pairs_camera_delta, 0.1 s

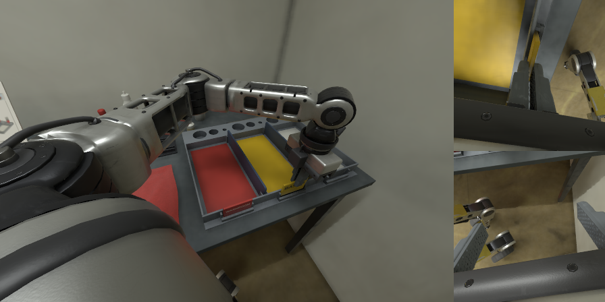R 354 99 160, -25 29 92, 89 -30 33, 110. L 190 79 414, 0 75 67, 34 63 -70, 4. Base. Head 42 42. Camera 1227, 0 -74 -67

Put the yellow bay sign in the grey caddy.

R: position x=+0 y=+0 z=+0 | L: position x=-1 y=+2 z=+3 rotation rx=+0.2 ry=+0.0 rz=+0.1 grip=-4 | base forward=+0 left=+0 turn_left=+0.0
